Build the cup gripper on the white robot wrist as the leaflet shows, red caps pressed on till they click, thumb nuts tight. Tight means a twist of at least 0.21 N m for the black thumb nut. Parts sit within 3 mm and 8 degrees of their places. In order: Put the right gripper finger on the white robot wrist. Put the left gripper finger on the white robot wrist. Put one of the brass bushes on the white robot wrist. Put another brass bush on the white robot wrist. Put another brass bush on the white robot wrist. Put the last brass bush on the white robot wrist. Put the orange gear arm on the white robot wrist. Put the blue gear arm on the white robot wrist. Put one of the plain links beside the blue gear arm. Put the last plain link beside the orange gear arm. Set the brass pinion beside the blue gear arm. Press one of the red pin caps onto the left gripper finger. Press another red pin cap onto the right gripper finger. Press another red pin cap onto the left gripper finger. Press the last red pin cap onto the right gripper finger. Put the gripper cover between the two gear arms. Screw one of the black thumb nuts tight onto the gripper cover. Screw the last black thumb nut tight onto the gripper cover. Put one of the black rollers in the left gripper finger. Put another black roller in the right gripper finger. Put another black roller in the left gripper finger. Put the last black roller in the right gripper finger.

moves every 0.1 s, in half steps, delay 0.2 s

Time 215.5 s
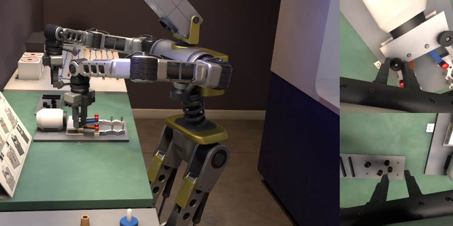C519 R389632694500600500541500409035e420594756 L426650633500600500565500576027e484583591

L500500502500608500500
L500500502500608500500
L500500502500608500500
L500500502500608500500
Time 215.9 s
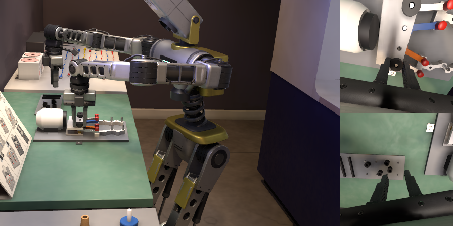C519 R389632694500600500541500409035e420594756 L426650633500600500600500504027e484585591

L500500502500608500500
L500500502500606500500e502500498
L500500502500606500500
L500500502500608500500
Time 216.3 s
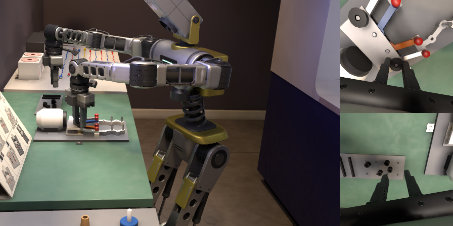C519 R389632694500600500541500409035e420594756 L426650633500600500571500429027e483587590

L500500502500608500500
L500500500500608500500
L500500500500600500500
L500500500500562500500
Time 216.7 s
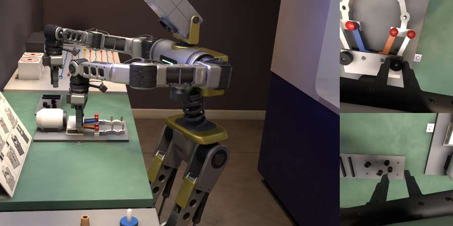C519 R389632694500600500541500409035e420594756 L426650633500600500496500400027e483587590

hold
hold
hold
L500500500500452500514
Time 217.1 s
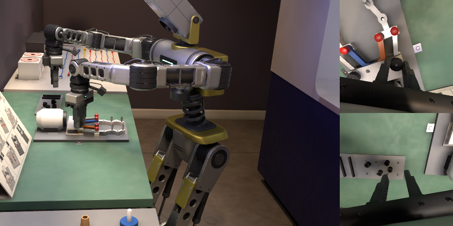C519 R389632694500600500541500409035e420594756 L426650633500600500459500409027e484588590

L500500500500402500509
L500500500500386500500
L500500500500386500500e502488500
L500500500500384500500
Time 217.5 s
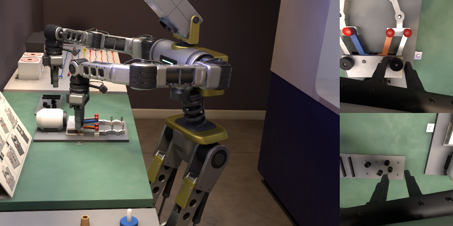C519 R389632694500600500541500409035e420594756 L426650633500600500506500400036e483588590

L500500500500384500500
L500500500500386500500
L500500500500386500500
L500500502500386500500
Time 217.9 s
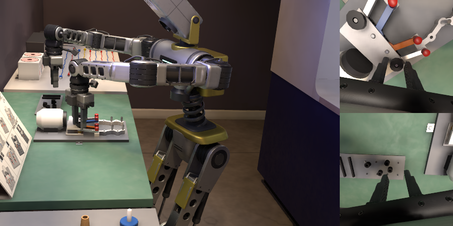C519 R389632694500600500541500409035e420594756 L426651633500600500581499441036e483586591

L500500500500386502500
L500500500500384502500
L500500500500384500500e499486504
L500498500500386500500
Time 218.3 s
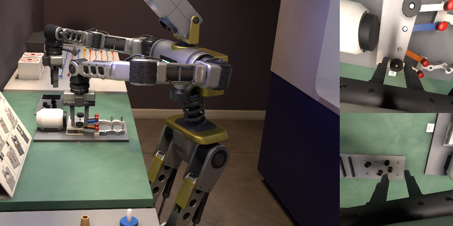C519 R389632694500600500541500409035e420594756 L426651633500600500597500525036e483585591

L500498500500386500500
L502500500500384500500
L500500500500384500500
L500500500500386500500
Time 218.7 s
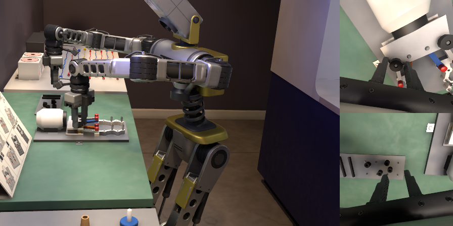C519 R389632694500600500541500409035e420594756 L426650633500600500542500591036e483582592

L500500500500386500500
L500500500500386500500
L500500500500386500500e499482508
L500500500500384500500
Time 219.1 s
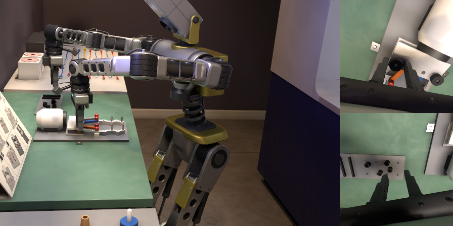C519 R389632694500600500541500409035e420594756 L426650633500600500456500590036e483580592

L500500500500384500500
L500500500500386500500
L500500500500386500500
L500500500500386500500
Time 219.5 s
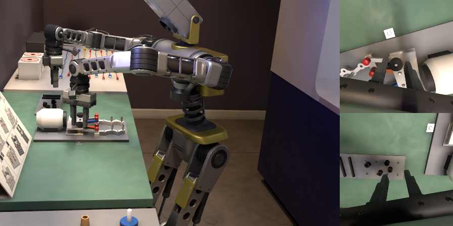C519 R389632694500600500541500409035e420594756 L426650633500600500403500523036e483577593

L500500500500394498500
L500500500500434500500
L500500500500476500500
hold
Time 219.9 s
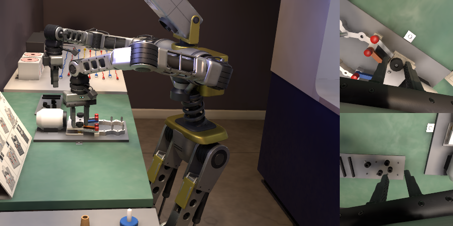C519 R389632694500600500541500409035e420594756 L426650633500600500416500446036e483574595

L500500500
L500500500500510500479
L500500500500548500500
L500500500500588500500
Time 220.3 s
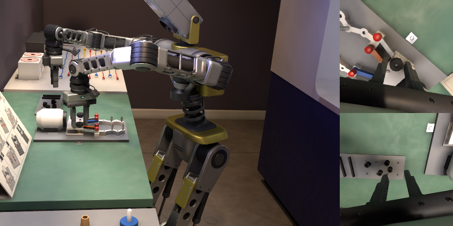C519 R389632694500600500541500409035e420594756 L426650633500600500418500443035e483573595

L500500500500606500500
L500500500500610500500
L500500500500610500500
L500500500500610500500
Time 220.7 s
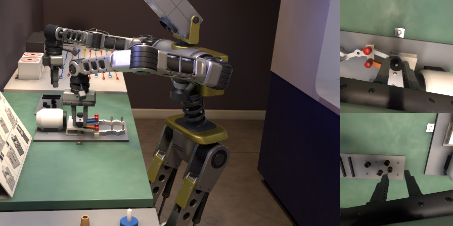C519 R389632694500600500541500409035e420594756 L426650633500600500400500505027e483576594

L498500500500610500500
L498500500500610500500
L498500500500610500500
L498500500500610500500e500506498
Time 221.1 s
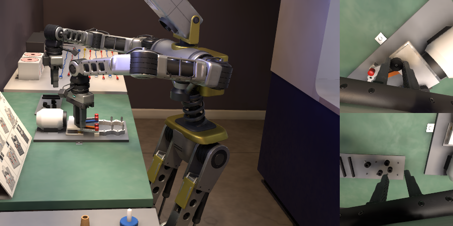C519 R389632694500600500541500409035e420594756 L426650633500600500438500578027e483579593

L498500500500610500500
L498500500500610500500
L498500502500610500500
L498500502500610500500
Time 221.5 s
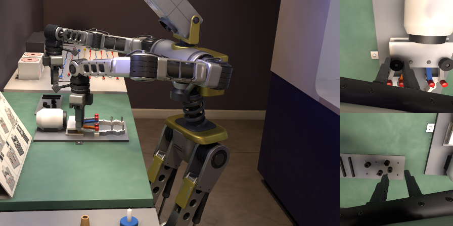C519 R389632694500600500541500409035e420594756 L426651633500600500518500598027e483581592

L498500502502610500500
L498498502502610500500
L498498502500610500500
L500498502500610500500
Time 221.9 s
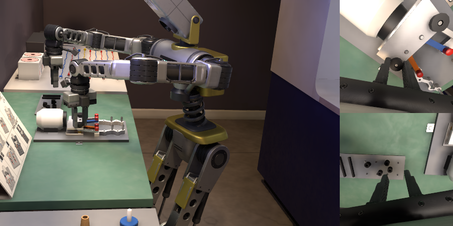C519 R389632694500600500541500409035e420594756 L426651633500600500585500552027e484584591

L500498502500610498500
L500498502500610498500
L500498502500610500500
L500498502500604498500e500498502
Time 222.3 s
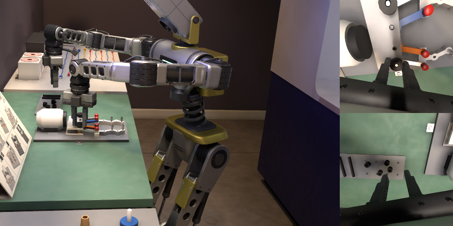C519 R389632694500600500541500409035e420594756 L426651633500600500596500471027e484586590

L500498502500564498500
L500498502500524500500
hold
hold
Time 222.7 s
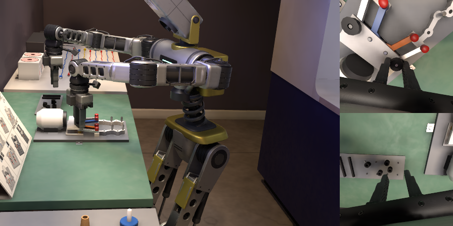C519 R389632694500600500541500409035e420594756 L426651633501600500564500423027e483586591

L500498502500548500500
L500498500500586500500
L500500500500562500500
L500500500500522500500
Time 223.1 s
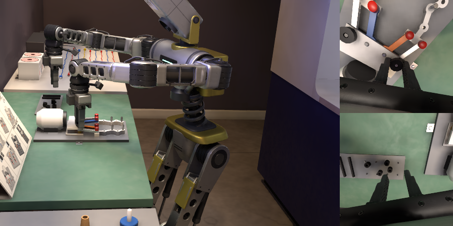C519 R389632694500600500541500409035e420594756 L426651633500600500543500410028e483587591

hold
hold
L500500500500550500500
L500500500500592500500
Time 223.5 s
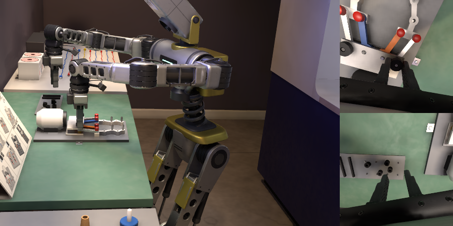C519 R389632694500600500541500409035e420594756 L426650633500600500526500403025e483587590

L500500500500568500500
hold
L500500500500508500500
hold
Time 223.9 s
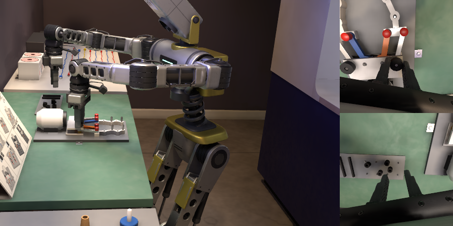C519 R389632694500600500541500409035e420594756 L426650633500600500484500401027e484588590

hold
R500500500500500500495 L500500500500502500514
L500500500500502500509
hold
hold
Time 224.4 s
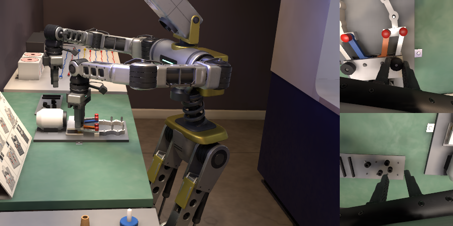C519 R389632694500600500541500409035e420594756 L426650633500600500483500402026e484588590

hold
hold
R498504500 L500498500
R489520504 L500486500
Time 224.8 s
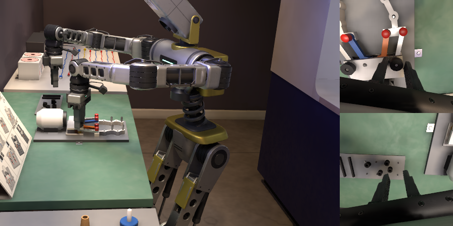C519 R389632694500600500541500409030e420594756 L426650633500600500482500402035e484588590

R480542511 L502472500
R470564517 L505458495500494500500
R466574518 L508446487500484500500
R473570515 L524442466500478500500
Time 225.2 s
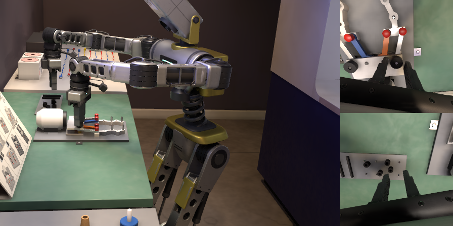C519 R386637695500600500541500409030e421595757 L426647633500600500482500402035e484586590

R484556509 L543444443500472500500
R491528503 L559458423500468500500
R498508500 L569476413500468498500
L571490409500466498500e584488430
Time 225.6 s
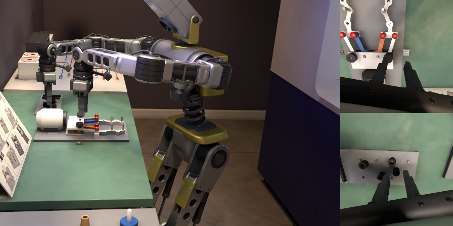C519 R381652698500600500541500409030e421599758 L432635626499600500498500400035e490580583

L572498407500466498500
L572500407500466498500
L570500407500466500500
L570500407500466500500
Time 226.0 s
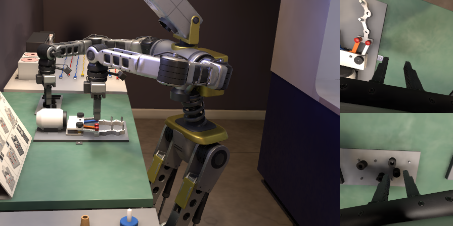C519 R380653698500600500541500409030e421600758 L447632606500600500524500403035e508577567

L571502409498468498500
L566502414498470498500e587506477
L559500423500472498500e582504484
L546500439500480500500e563508491
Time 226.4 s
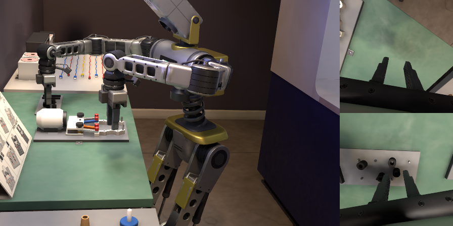C519 R380653698500600500541500409030e421600758 L463632586500600500548500412035e530580558

L534500455500488500500e543508496
L516500477e518502499
hold
L500500500
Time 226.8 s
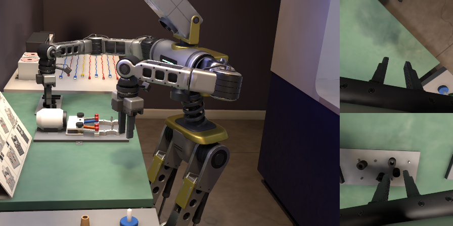C519 R380653698500600500541500409030e421600758 L474632572499600500561501421035e545581555

hold
R500500500
R500508500
R498516500
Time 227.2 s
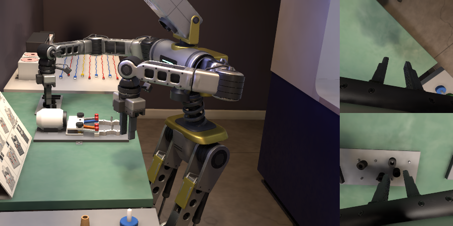C519 R380653698500600500541500409030e421600758 L475632571500600500562500421035e545581555

R498526500
R500532500
R500522500
hold
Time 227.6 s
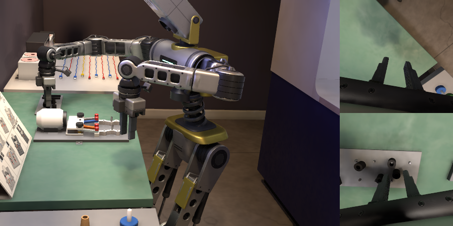C519 R380656698500600500541500409030e421601757 L475632571500600500562500421035e545581555

hold
hold
R500500500500500500478
hold
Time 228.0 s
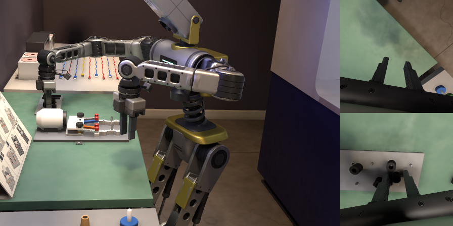C519 R380659698500600500541500409030e421602757 L475632571500600500562500421035e545581555

hold
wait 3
R500490500
R500476500
R505460497
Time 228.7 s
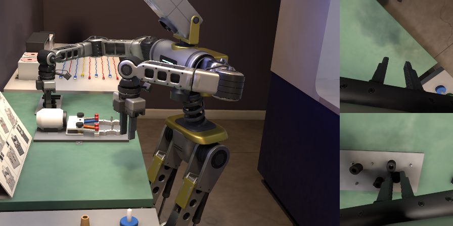C519 R380659698500600500541500409017e421602757 L475632571500600500562500421035e545581555

R514448490
R533446473
R559454454e494484491
R578468439e488488477
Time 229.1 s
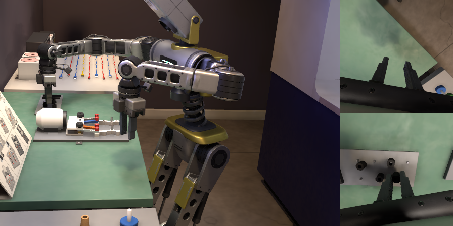C519 R381651697500600500541500409017e421600757 L475632571500600500562500421035e545581555

R588482431e485496471 L500500500
R590492427
R592498427
R592500427
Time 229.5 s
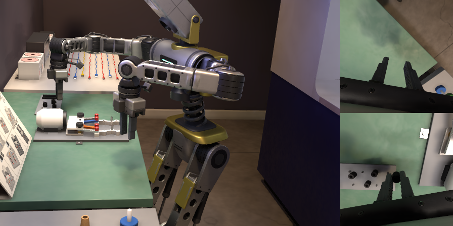C519 R398643685499600500541501409017e419597753 L475632571500600500562500421035e545581555

R592500429
R592500429
R592500427
R592500427
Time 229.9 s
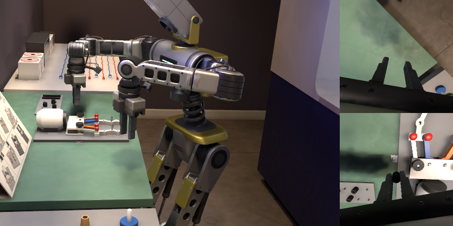C519 R418643669499600501541501409017e414599740 L475632571500600500562500421035e545581555

R590500427
R588502431
R583508434
R569514445
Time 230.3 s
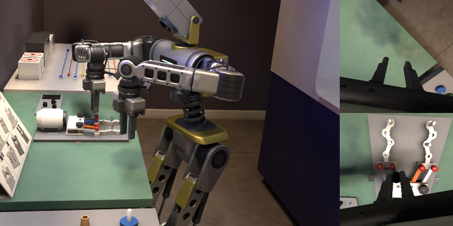C519 R439643653500600501541501409017e412600718 L475632571500600500562500421035e545581555

R548522462
R526522480
R509512494
hold
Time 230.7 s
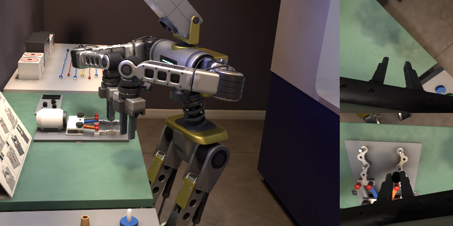C519 R454646641500600501541501409017e416602700 L475632571500600500562500421035e545581555

R500500500
hold
R500502500
R500506500
R500510500
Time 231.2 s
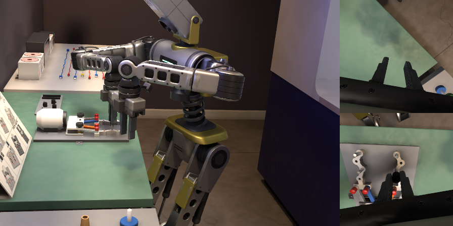C519 R455647640500600500541500409017e416603699 L475632571500600500562500421035e545581555

R500512500
R498514500
R500520500
R500522500
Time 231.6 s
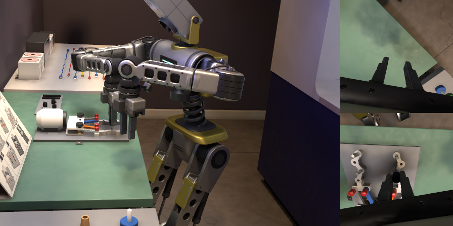C519 R455649640500600500541500409017e416604699 L475632571500600500562500421035e545581555

R500518500
R500512500
hold
R500502500
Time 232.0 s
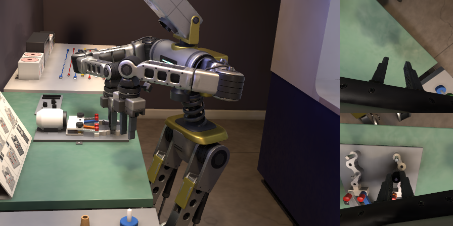C519 R455654640500600500541500409017e417606700 L475632571500600500562500421035e545581555

hold
hold
R500502500500500500514
R500502500500500500508
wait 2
R500490500
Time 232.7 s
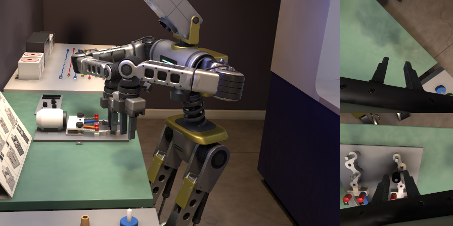C519 R455654640500600500541500409026e417607700 L475632571500600500562500421035e545581555

R500472500
R488460510500504500500
R469460527500512500500
R445470547500520500500
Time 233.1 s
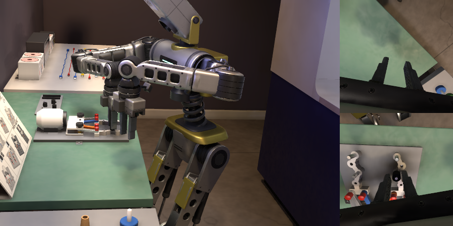C519 R455651640500600500541500409025e417605700 L475632571500600500562500421035e545581555

R423482565500524500500
R409492575500528500500e488488610
R407496579500528500500e497490615
R406498581500528500500e507488607
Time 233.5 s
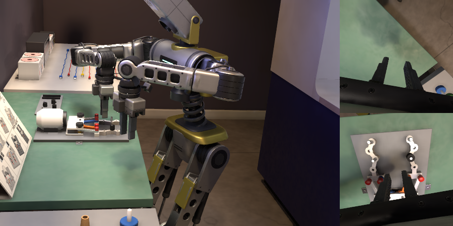C519 R444644650500600500528500404025e413602714 L475632571500600500562501421035e545581555

R406500581500528500500
R404500580500528500500
R404500580502528500500
R407500579502530500500
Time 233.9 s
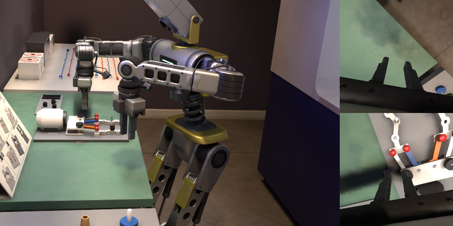C519 R423644667500600499507499400025e414599739 L475632571500600500562500421035e545581555

R407500579500530500500
R404500580500528502500
R404502580502528502500
R409508577502528500500
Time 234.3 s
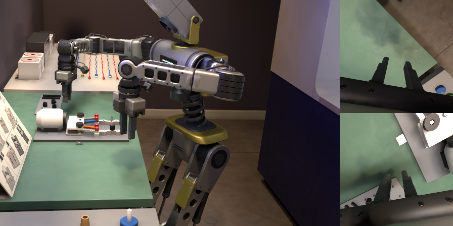C519 R401644685501600499484500401025e419598754 L475632571500600500562501421035e545581555

R414516572500526500500
R433528557500522502500
R459542533502516502500
R481538515502508500500
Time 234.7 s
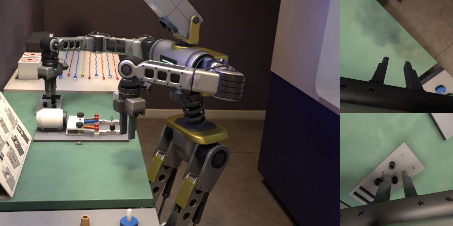C519 R381646702501600500464500407025e423598760 L475632571500600500562500421035e545581555

R493518503
hold
R500500500500500502500
hold
